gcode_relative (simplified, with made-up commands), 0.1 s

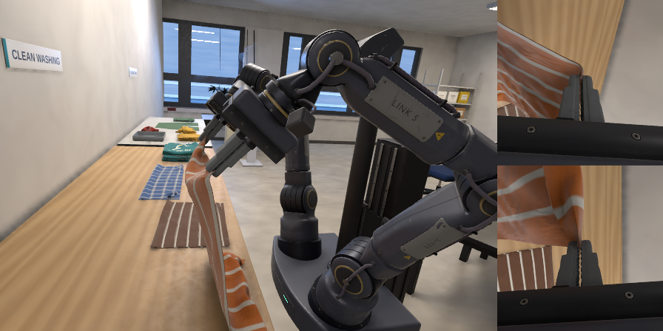R 422 -43 1174, 63 24 -74, 76 1 65, 3. L 420 276 1193, 64 -21 -74, 76 1 65, 2. Base. Camera 461 694 1318, -21 -94 -28, -98 20 7

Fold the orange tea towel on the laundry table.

T1 G91 G1 X11.7 Y-0.4 Z-10.2 A-0.1 B0.6 C0.1 S0.0
T2 G91 G1 X11.2 Y-0.2 Z-10.5 A0.3 B0.9 C-0.1 S0.4
